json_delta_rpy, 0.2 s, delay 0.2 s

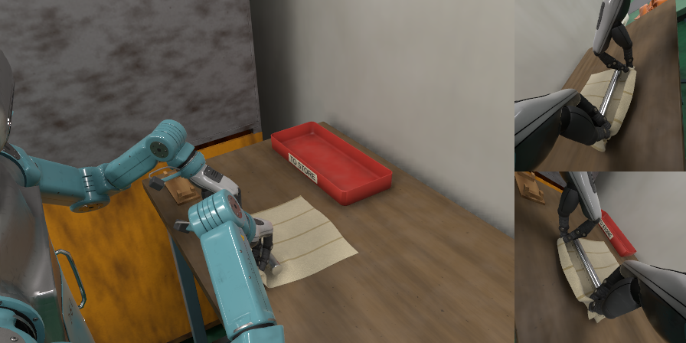R 474 24 916, 0 0 -100, 87 49 0, 0, tips 15 36 125, 22 47 125, 7 47 125. L 473 180 917, 0 0 -100, -80 60 0, 0, tips 13 -40 124, 22 -48 125, 6 -46 125. Base. Camera 224 -611 1547, 33 78 -52, 89 -44 -9

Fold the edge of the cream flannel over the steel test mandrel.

{"right": {"position": {"x": 19.1, "y": -0.9, "z": 1.6}}, "left": {"position": {"x": 20.5, "y": -1.1, "z": 1.3}}}
